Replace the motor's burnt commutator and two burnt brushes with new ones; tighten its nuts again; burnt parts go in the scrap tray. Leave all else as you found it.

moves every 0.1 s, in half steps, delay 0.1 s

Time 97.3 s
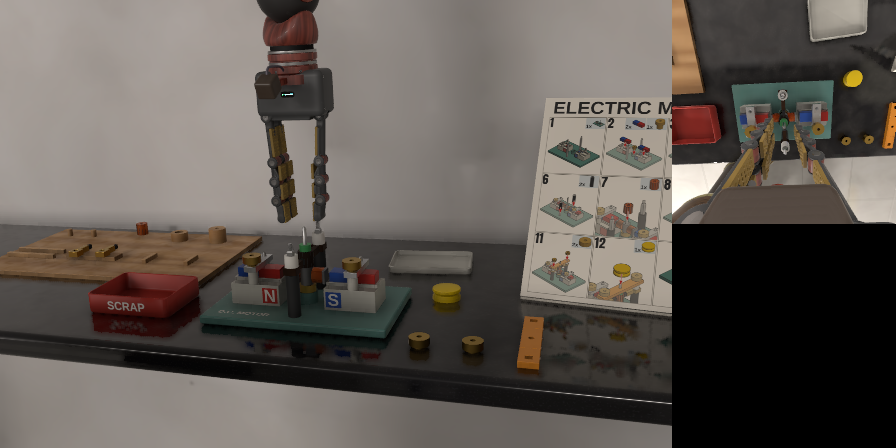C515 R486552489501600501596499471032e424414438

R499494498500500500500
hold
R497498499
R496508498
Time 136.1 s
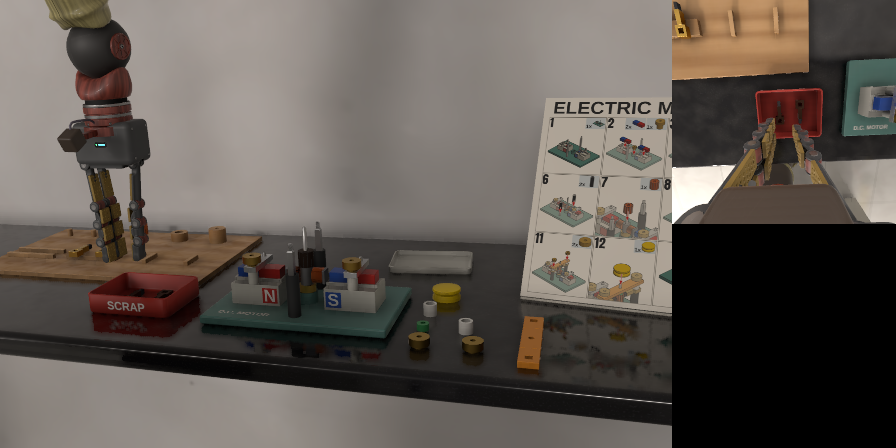C515 R422565500501600501596500471028e395410449

R586456485
R597472483
R600478481
R600480481
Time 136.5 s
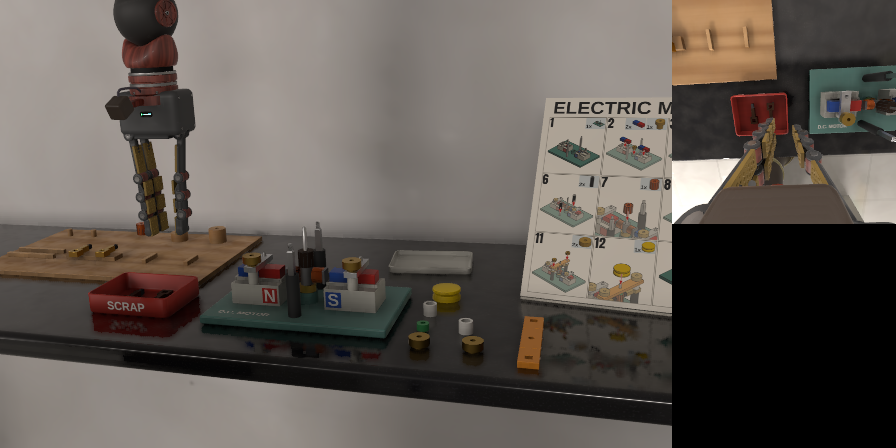C515 R440557497500600501596500471028e401406443

R598480482
R597480480
R597480480
R596480481
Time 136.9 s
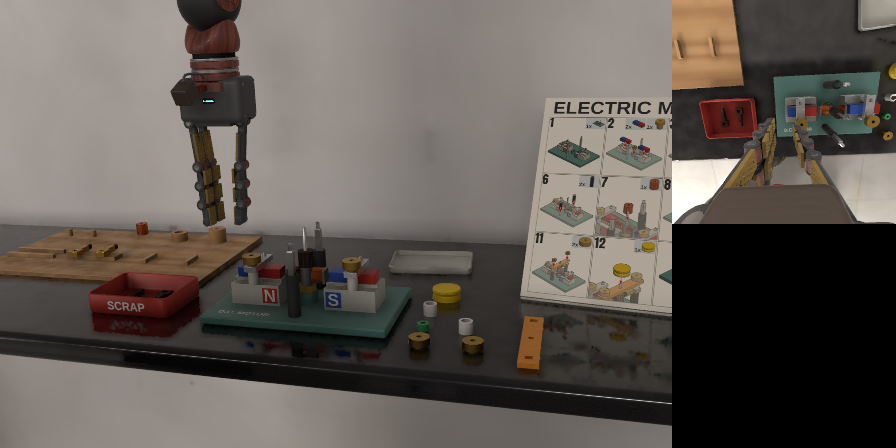C515 R462553493500600501596500471028e411408440

R592482483
R579488484
R564494486
R543500491
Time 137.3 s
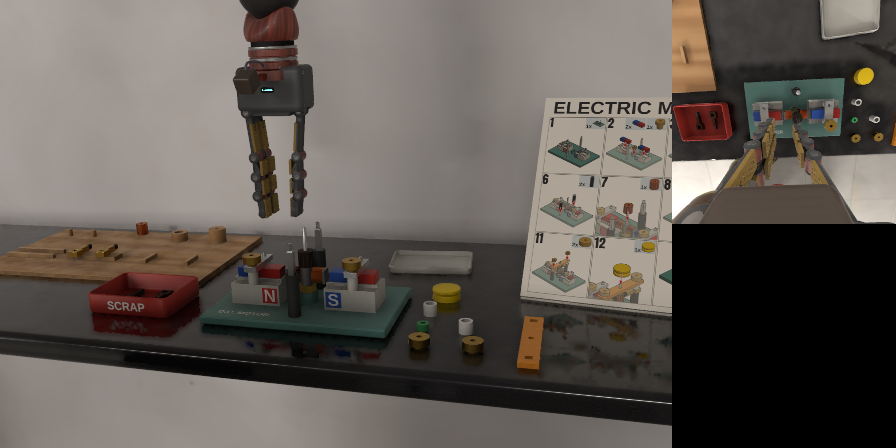C515 R481551490500600500596500471028e421411438

R525504495
R509504495
R501500497
hold
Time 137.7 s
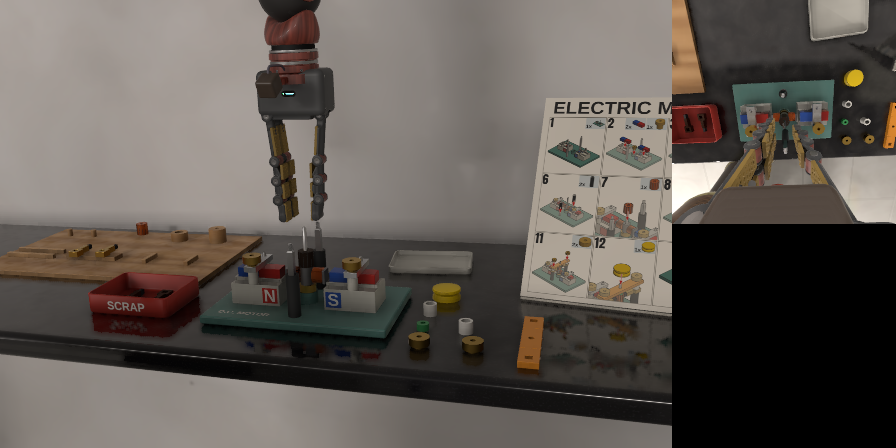C515 R486552489500600500596500471028e424414438

hold
hold
R499514498500500500503
R499532498
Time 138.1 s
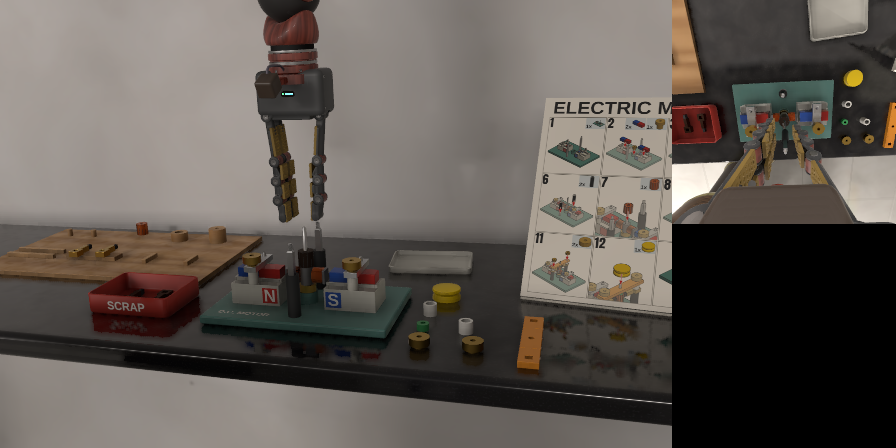C515 R486552489501600500596499471028e424414438

R498548497
R499546498
R496538498
R496526498
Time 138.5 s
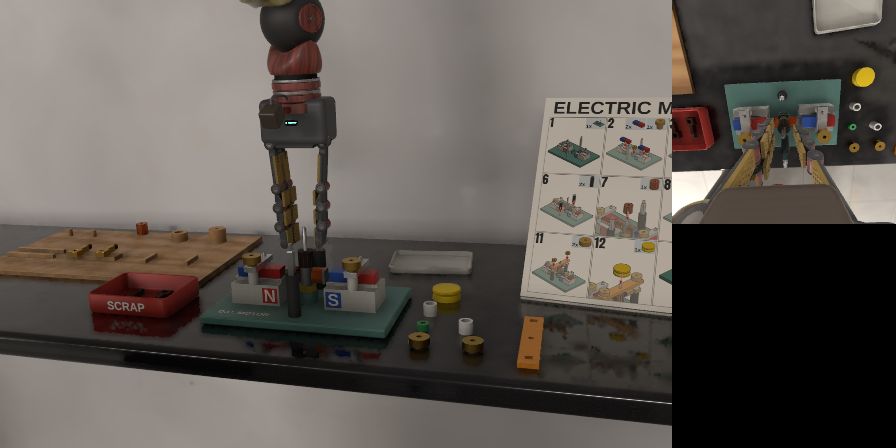C515 R486563489500600500596500471031e427420440

R496512498
hold
R498496497
hold
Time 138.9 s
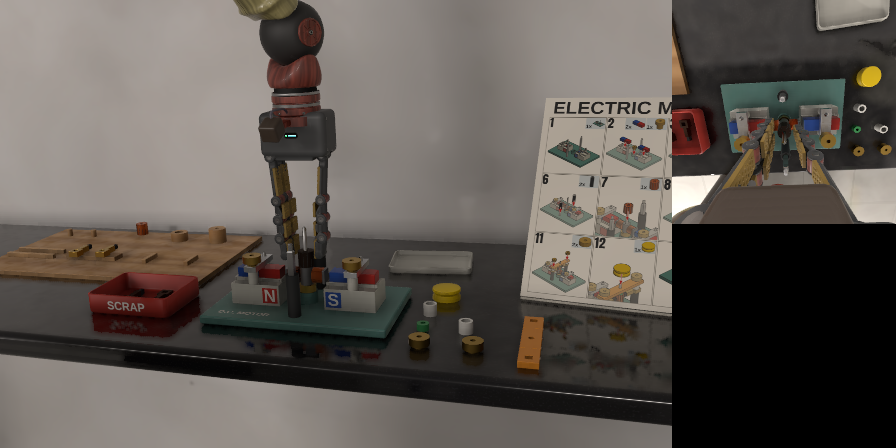C515 R486565489500600500596500471031e429422441

R498496497502500499485
hold
hold
hold
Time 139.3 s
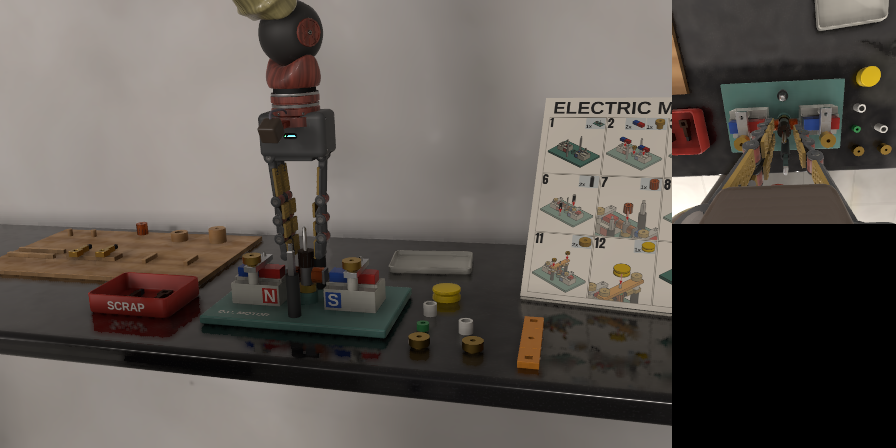C515 R486565489501600501596499471028e428422441

hold
hold
R497496499
R497496499500500500495
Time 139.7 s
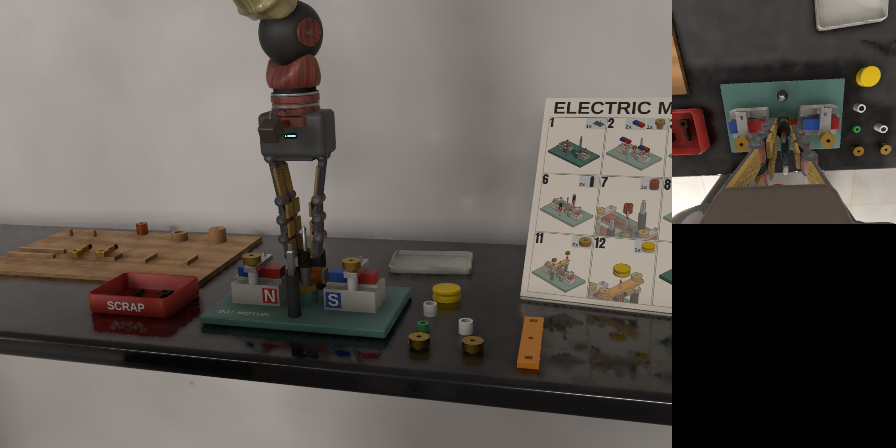C515 R486565489501600501596499471020e428422441

R497494499
R499478498
R499460498
R499442498
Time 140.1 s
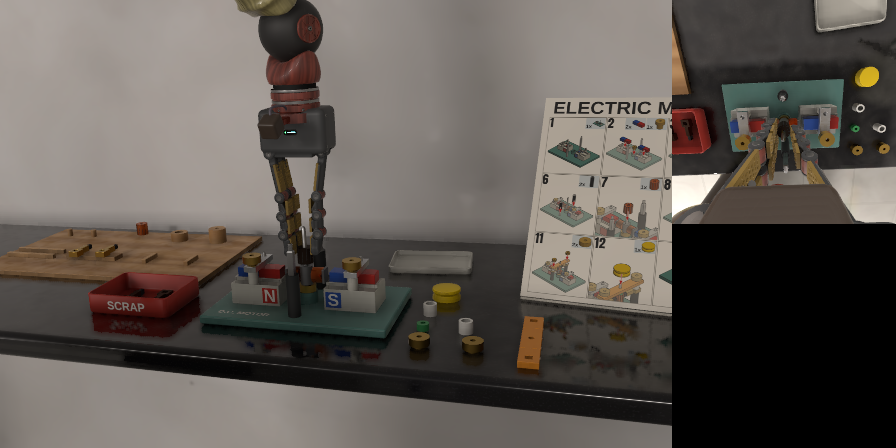C515 R486563489501600501596499471020e428421441

R496436498
R496434498
R495434499
R483430503
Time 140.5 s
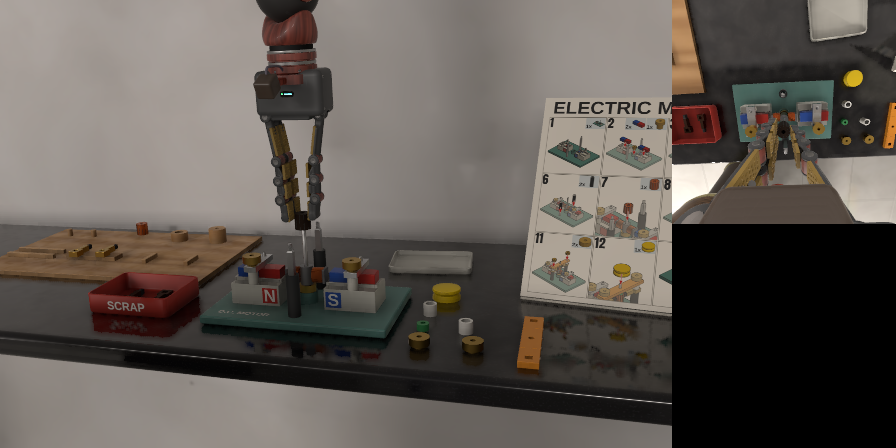C515 R485551489501600501596499471020e424414438

R462428506
R429444514
R403466520
R390486522
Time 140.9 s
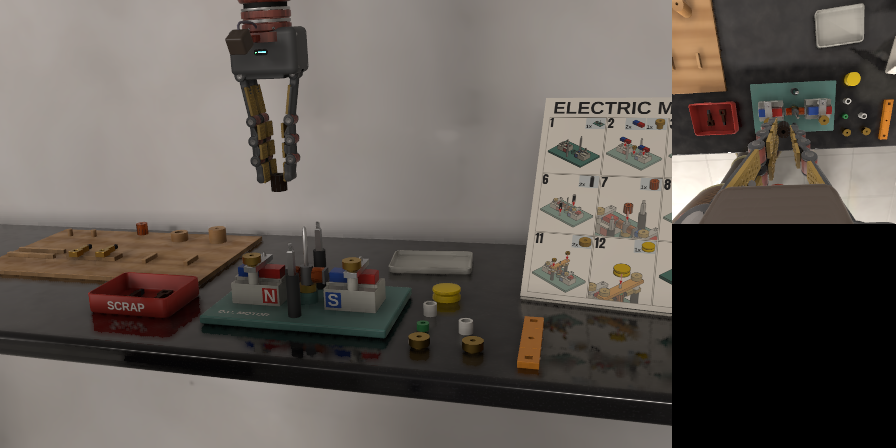C515 R475538492501600501596499471020e416405434

R390494522
R390500522
R392506521
R398524520
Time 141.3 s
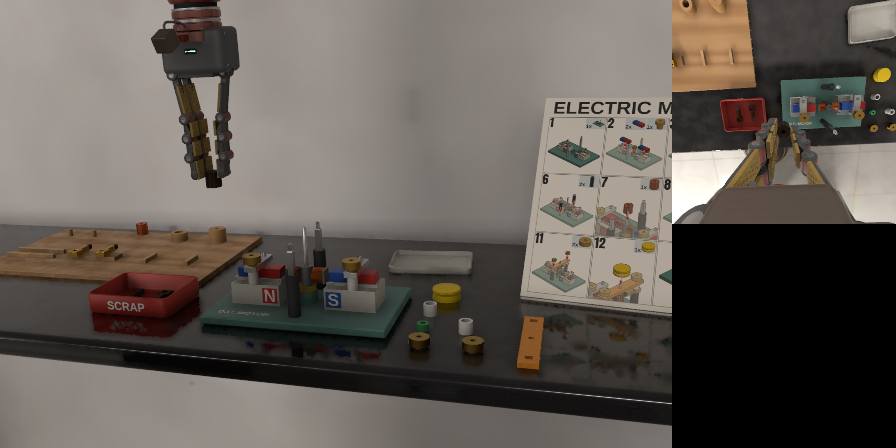C515 R452538497502600501596499471020e403400435

R408544517
R425566514
R440580512
R449586509
